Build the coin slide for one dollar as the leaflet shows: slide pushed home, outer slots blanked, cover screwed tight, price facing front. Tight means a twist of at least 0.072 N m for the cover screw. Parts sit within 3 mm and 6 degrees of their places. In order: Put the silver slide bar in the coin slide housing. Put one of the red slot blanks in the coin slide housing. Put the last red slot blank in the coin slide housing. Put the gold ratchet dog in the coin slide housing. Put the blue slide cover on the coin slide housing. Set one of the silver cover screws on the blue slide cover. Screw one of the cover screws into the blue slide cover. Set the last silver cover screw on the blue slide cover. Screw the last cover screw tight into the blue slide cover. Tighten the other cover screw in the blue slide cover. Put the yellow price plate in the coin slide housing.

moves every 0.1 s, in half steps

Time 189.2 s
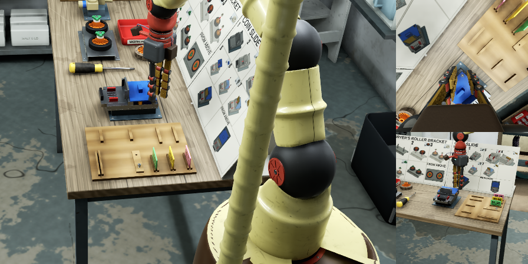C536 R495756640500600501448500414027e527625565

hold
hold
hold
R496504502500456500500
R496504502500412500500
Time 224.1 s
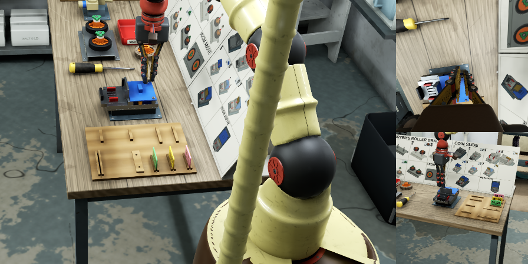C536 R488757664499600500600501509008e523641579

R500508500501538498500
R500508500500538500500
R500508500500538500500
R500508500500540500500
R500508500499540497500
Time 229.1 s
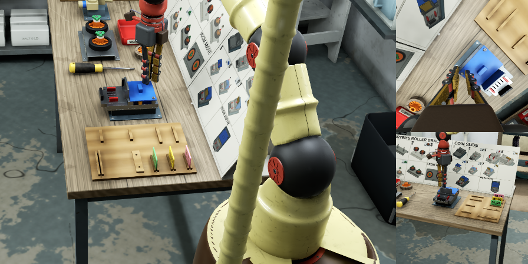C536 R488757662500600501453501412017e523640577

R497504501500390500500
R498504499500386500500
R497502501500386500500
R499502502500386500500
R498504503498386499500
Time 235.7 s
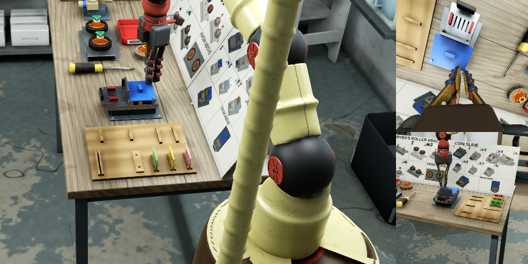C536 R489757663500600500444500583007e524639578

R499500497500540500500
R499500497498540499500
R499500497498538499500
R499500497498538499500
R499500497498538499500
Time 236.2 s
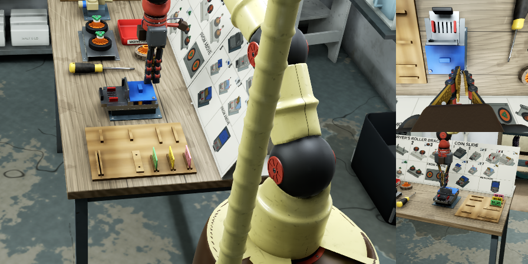C536 R489757662500600500476500597007e524639577

R499500497498538499500
R499500497500540500500
R499500497500540500500
R499502497498538499500
R498502496498538499500
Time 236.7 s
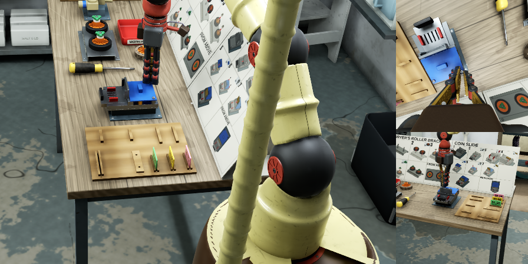C536 R489757662499600500511500599007e524638577

R498502496498538499500
R498502496498540499500
R498502496498540499500
R498502496498538499500
R498502496498538499500
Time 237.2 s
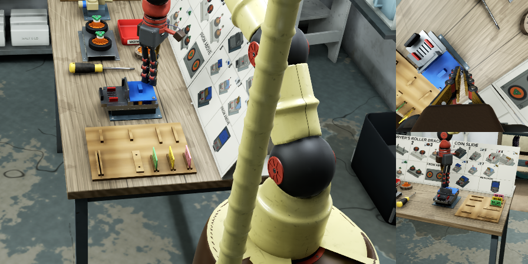C536 R489757661499600500545500589007e524638577

R498502496498538499500
R497502498498540499500
R497502498498540499500
R497502498498538499500
R497502498498538499500
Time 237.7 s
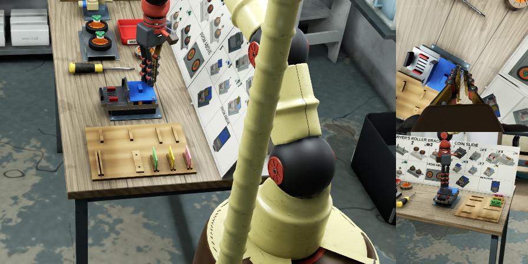C536 R489757661499600500573501568007e524638577

R498500496498538499500
R498500496500540500500
R498500496500536500500
R499500497498524499500
hold
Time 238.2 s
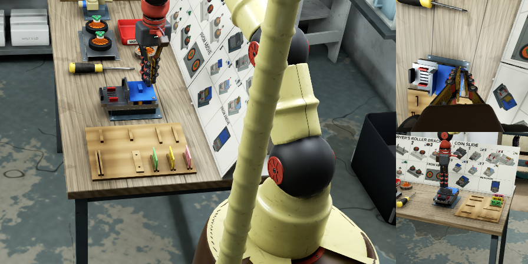C536 R489757660499600500591501542007e524637576

hold
hold
R498500499499514497500
R497502498499530497500
R497502498500540500500
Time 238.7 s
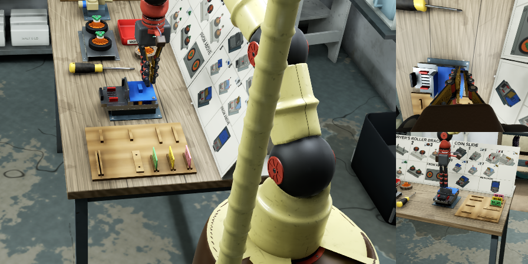C536 R488757660499600500595500532007e523638576

R497502498500540500500
R498502499498540499500
R498502499498540499500
R498502499498540499500
R497502498498540499500
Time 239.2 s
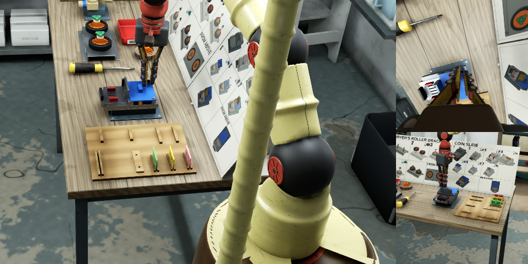C536 R488757660499600500600501496007e523638576

R497502498498540499500
R498502499498540499500
R498502499499540497500
R498502499499540497500
R498502499498540499500
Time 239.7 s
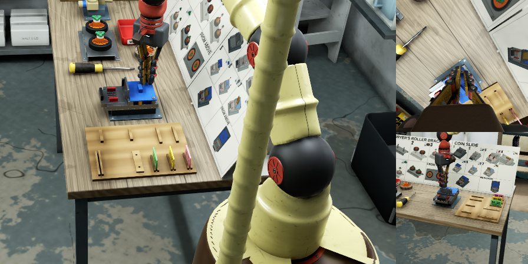C536 R487757660499600500592501461007e523638576

R497502501500540500500
R497500501500540500500
R497500501499540497500
R497500501498540499500
R498502499498540499500
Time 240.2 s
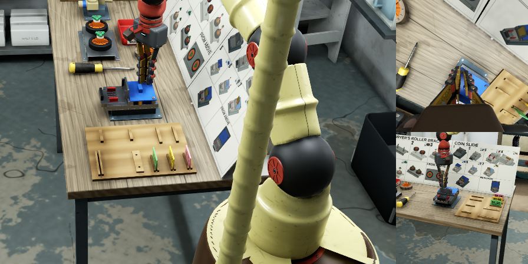C536 R487757660499600500573501431007e522638576

R497500501500540500500
R497500501499538497500
R497500501499538497500
R497500501499540497500
R497500501500540500500
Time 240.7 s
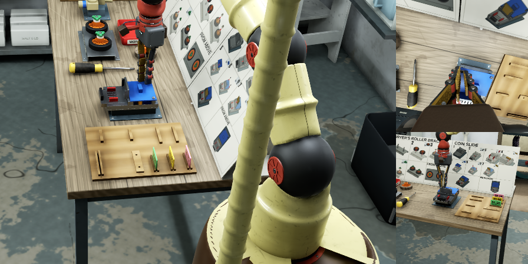C536 R487757661499600501544501410007e522639577

R497500501500540500500
R497500501498540499500
R498500499499540497500
R498500499499540497500
R498500499498540499500
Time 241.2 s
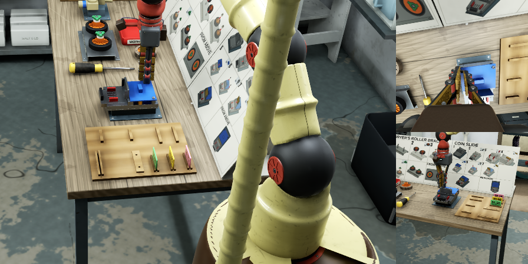C536 R486757661499600501510501400007e522639577

R497500501498540499500
R497500501498540499500
R497502501499540497500
R497502501498540499500
R497502501498540499500
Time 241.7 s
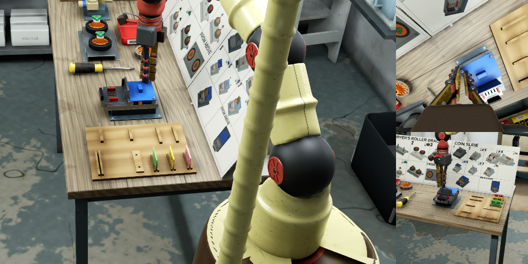C536 R486757662500600501474501404007e522640577

R497502501498540499500
R497502501499540497500
R497502501500540500500
R497500501500540500500
R497500501498540499500
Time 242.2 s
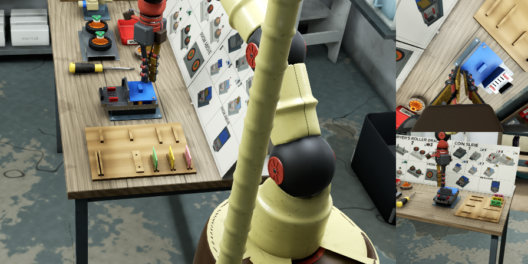C536 R487757662499600501441500419007e522640578

R497500501498538499500
R497500501498536499500
R498500499500524500500
hold
hold
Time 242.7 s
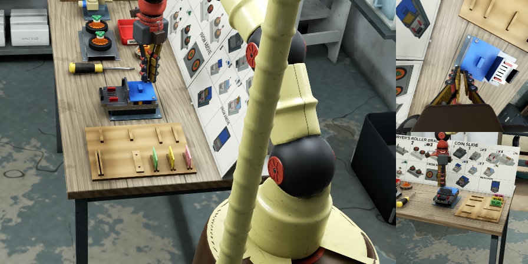C536 R487757663499600501423500436007e522640578

R497500498498500499506
hold
hold
hold
hold
hold
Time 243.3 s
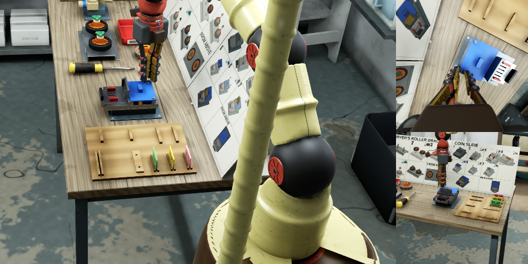C536 R487756662500600501423500436013e522640578

R496508502498498499504
hold
R498504503500500500511
hold
hold
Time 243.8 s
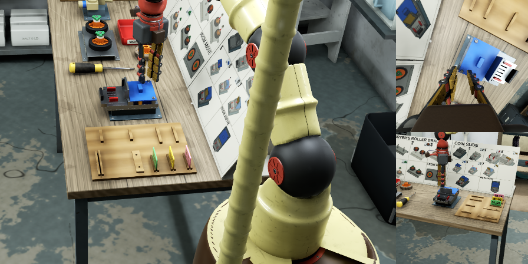C536 R487756662500600500423500436027e522640578

hold
R496504499499492497500
R497504501501456498500
R496504502500416500500
R497502501500394500500
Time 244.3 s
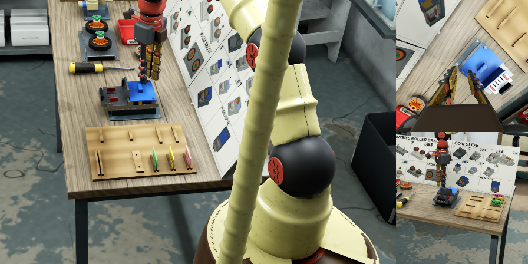C536 R487756663500600501454500411027e522640578

R497504501500388500500
R497504501500388500500
R497504501498390499500
R496502502500390500500
R496504502500388500500
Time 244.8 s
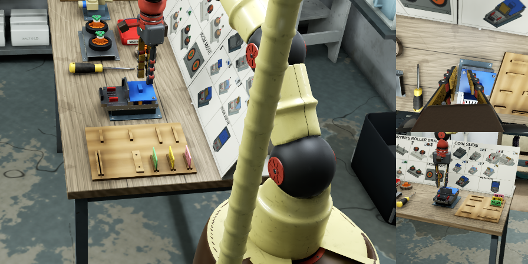C536 R487756663499600500549501413027e522640578

R497504501500388500500
R497504501501390498500
R497502501501390498500
R497502501500388500500
R497504501498388499500
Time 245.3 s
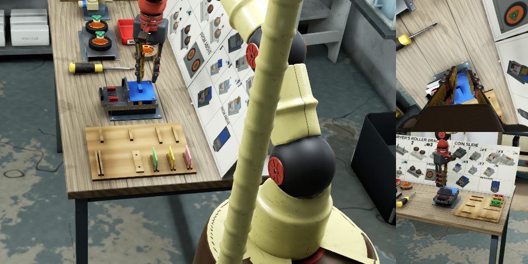C536 R487756663499600500600501494027e522640578

R497504501498390499500
R496504499500390500500
R497504501500388500500
R497504501500388500500
R496504502500390500500
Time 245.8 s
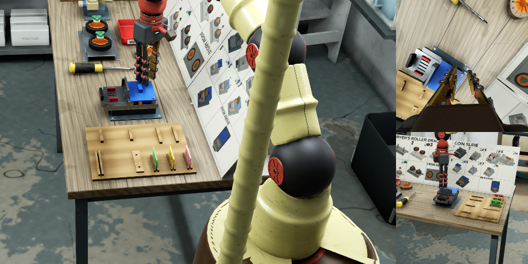C536 R487756663499600499559501581027e522640578

R496504502500390500500
R499504502501388498500
R497504501501388498500
R497504501500390500500
R496504499500390500500
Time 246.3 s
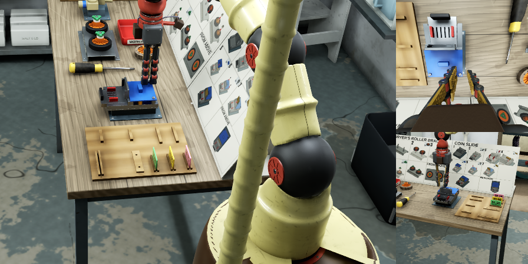C536 R487756663500600500465500594027e522640578

R497504501500388500500
R497504501500388500500
R497504501500390500500
R497504501500390500500
R497504501500394500487
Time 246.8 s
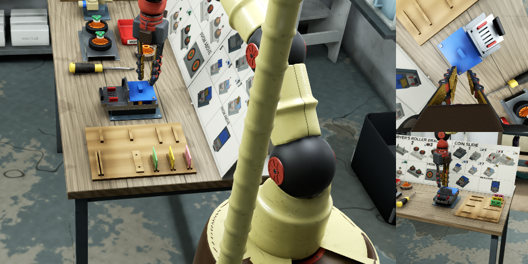C536 R487756662500600500402500522027e522640578

R496504502500418500500
R498504503500444500500
R498506503501458498500
R499506504501464498500
R499506502500476500500
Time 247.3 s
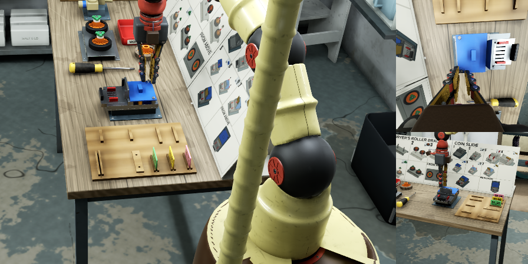C536 R487757663501600501403501476014e522641578

hold
R497504501
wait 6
R497506501500500500492
hold
hold
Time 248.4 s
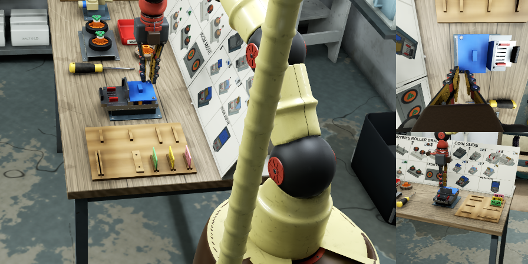C536 R487757663500600500403500474014e522641578

R496502502
hold
hold
hold
hold
R496502502500508500500
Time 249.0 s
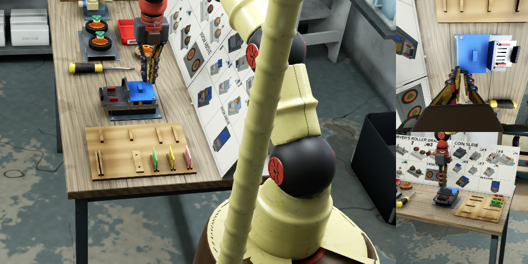C536 R487757663500600500403500474007e522641578

R497502501500524500500
R499502502500536500500
R499502502500540500500
R499502502498540499500
R499502502498540499500
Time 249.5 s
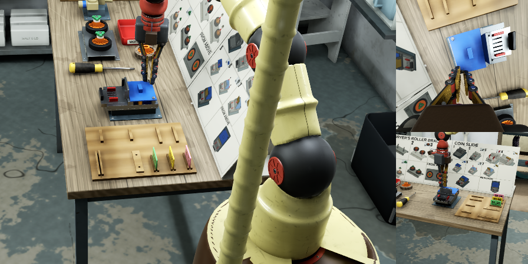C536 R488757663500600500400500502007e523641578

R499502502500538500500
R499502502500538500500
R499502502500540500500
R499502502500540500500
R497502501501540498500
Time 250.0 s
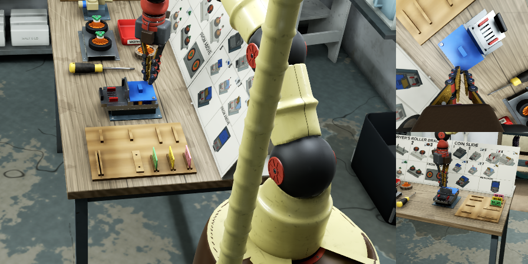C536 R488757663500600500407500537008e523641579

R497502501501538498500
R497502501500538500500
R497502501500540500500
R497502501500540500500
R497502501500538500500
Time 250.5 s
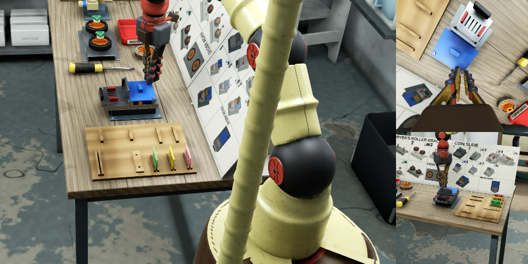C536 R489757663501600500426500567008e523640578

R497502501500538500500
R497502501500540500500
R497502501500540500500
R497502501500540500500
R497502501500540500500
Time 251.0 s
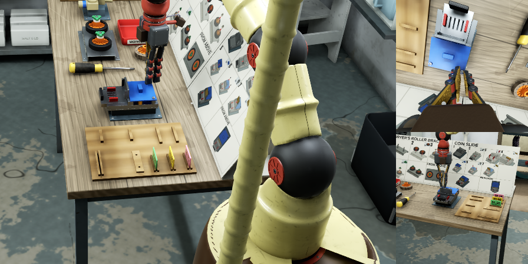C536 R489757662500600500453501588008e523640578

R497502501500538500500
R498502499500538500500
R498502499500540500500
R498502499500540500500
R498502499500538500500
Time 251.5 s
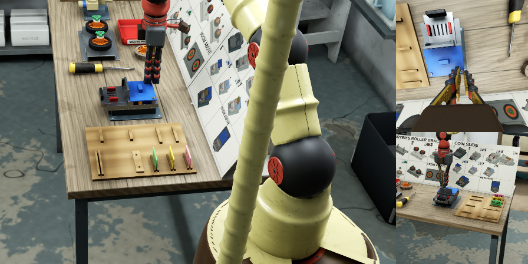C536 R489757662500600499487501599008e524639578

R498502499500538500500
R497502501500540500500
R497502501500540500500
R497502501500538500500
R497502501500538500500
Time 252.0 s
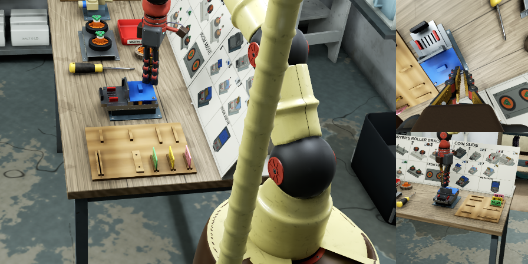C536 R489757661499600500522501598008e524639577

R497502501500540500500
R496502499501540498500
R496502499499538497500
R496502499498538499500
R496502499500540500500
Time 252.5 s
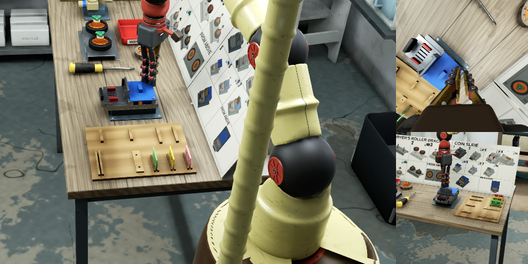C536 R489757661500600499554501584008e523639577

R496502499502540501500
R496502499500538500500
R496502499500538500500
R496502499500540500500
R496502499500540500500
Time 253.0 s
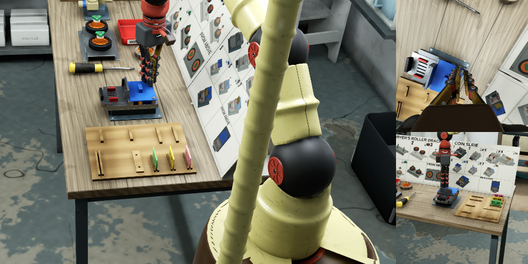C536 R489757661500600500580500560008e523638577

R496502499500538500500
R494502501500530500500
R496502502500516500500
hold
hold
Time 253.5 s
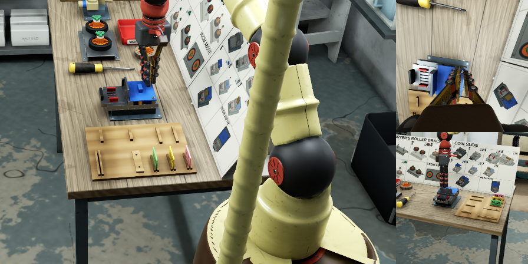C536 R489757660499600500591501542008e523638577

R496502502500514500500
R494502501500530500500
R494502501500540500500
R494502501500540500500
R496502502500540500500
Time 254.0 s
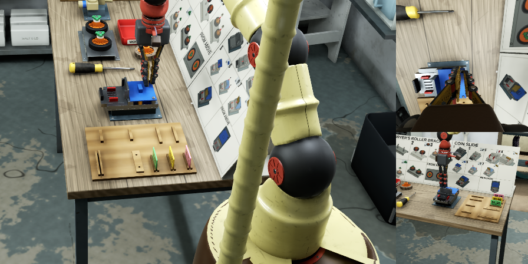C536 R488757660499600500598501518008e523638577

R496502502500540500500
R496502502500540500500
R494504501501540498500
R494504501501540498500
R496504499500540500500
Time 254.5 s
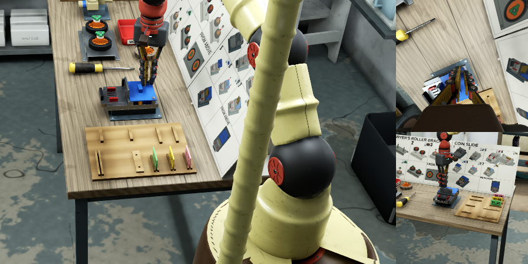C536 R488757660500600500598500482007e523639576

R496504499500540500500
R496504499500540500500
R496504499500540500500
R497504501500540500500
R496504502498540499500
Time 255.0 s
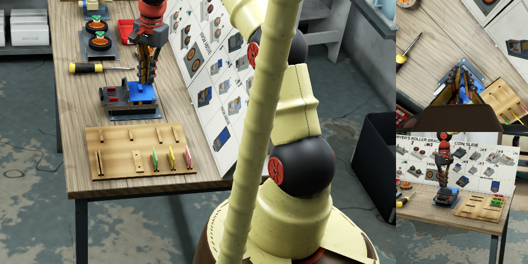C536 R487757660499600501586501448007e522638576

R496504502498540499500
R496504502500540500500
R496504502500538500500
R496504502500538500500
R496504502498540499500
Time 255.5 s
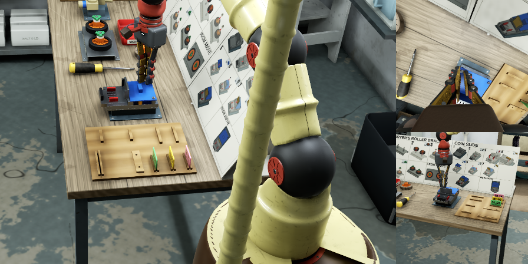C536 R487757661499600500562501422007e522639577

R496504502501540498500
R497504501501540498500
R496504502500540500500
R496504502498540499500
R496504502498540499500
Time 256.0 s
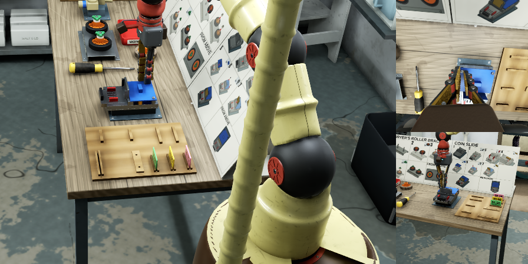C536 R487757661499600500530501405007e522640577

R496504502500540500500
R496504502500540500500
R496504502500540500500
R496502502500540500500
R496502502500538500500
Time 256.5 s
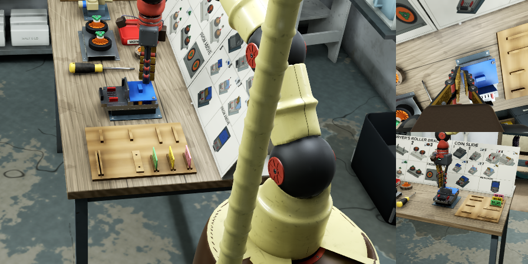C536 R486757662499600501495501400007e522640577

R496502502498538499500
R496504502498540499500
R496504502500540500500
R496504502501540498500
R496504502500540500500
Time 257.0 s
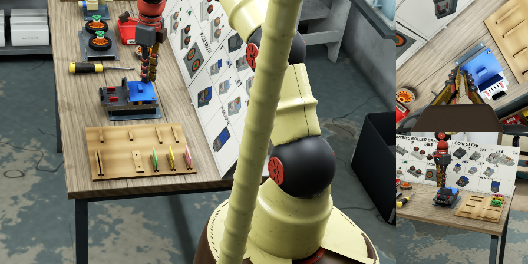C536 R486757662500600501460501408007e522641578

R498502503500540500500
R498502503500540500500
R496502502500540500500
R496502502500540500500
R496502502500536500500
